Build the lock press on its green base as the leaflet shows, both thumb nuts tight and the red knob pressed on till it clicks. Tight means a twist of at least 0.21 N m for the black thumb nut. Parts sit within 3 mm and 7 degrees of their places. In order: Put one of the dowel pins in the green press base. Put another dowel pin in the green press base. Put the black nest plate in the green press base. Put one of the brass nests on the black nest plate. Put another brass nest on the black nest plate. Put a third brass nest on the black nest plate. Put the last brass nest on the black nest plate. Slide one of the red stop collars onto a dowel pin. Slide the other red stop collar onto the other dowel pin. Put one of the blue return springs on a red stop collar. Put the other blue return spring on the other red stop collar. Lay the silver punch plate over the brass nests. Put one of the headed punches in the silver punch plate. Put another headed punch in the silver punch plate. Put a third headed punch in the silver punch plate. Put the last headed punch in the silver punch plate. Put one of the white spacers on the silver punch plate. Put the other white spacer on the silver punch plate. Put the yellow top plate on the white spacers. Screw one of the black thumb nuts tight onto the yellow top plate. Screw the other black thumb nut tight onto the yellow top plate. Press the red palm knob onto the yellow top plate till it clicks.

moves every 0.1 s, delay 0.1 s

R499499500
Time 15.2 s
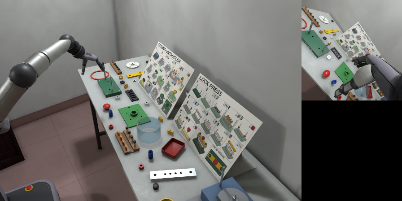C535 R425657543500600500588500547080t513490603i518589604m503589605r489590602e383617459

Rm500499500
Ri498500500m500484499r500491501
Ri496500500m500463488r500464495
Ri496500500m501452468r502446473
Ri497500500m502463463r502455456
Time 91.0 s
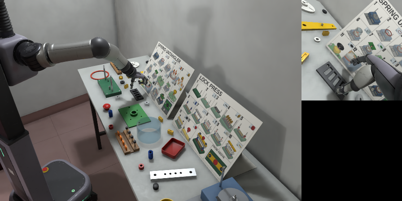C535 R478706585495599509586500551068t513498604i520577606m505579605r492534555e444615513

R496517498t500507501i500499500m500498500
Rt500516500i500493500m500493499r500500498
Rt500501500i500499500m500499500r500500501
R499500500500501500500i500501500r500500501
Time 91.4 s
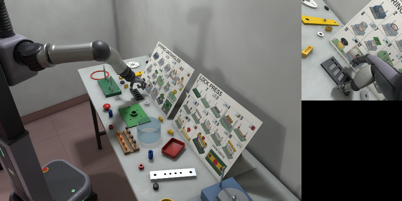C535 R477712584495599509586500551049t513510605i520572605m505572605r492534554e444618514

Rr500500501
hold
hold
hold
R499509500
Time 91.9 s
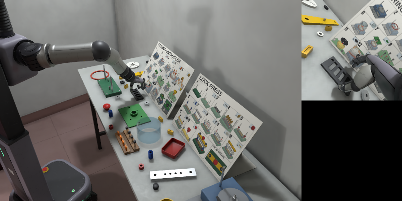C535 R477712584495599509587500550059t513503604i520575605m505575605r492534555e444618514

R499519500
R499523500
R499520501
R499512501
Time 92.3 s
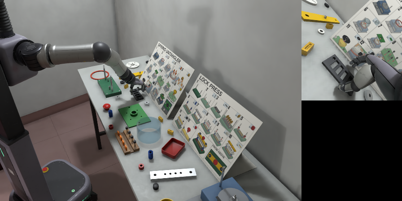C535 R477717584495599509587500550060t513503604i520575605m505575605r492534555e444622517

hold
hold
R499500499
hold
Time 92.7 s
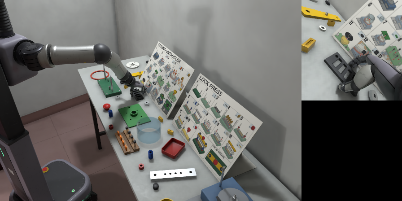C535 R477719584495599509587500550060t513503604i520575605m505575605r492534555e444623518

hold
R499500500
R499502500
R500503500
R500503500
R499499500
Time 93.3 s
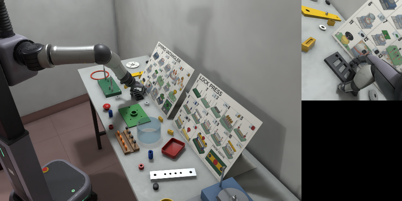C535 R477720584495599509587500550059t513503604i520575605m505575605r492534555e444623518

Rm500501501
Rm500502501
hold
hold
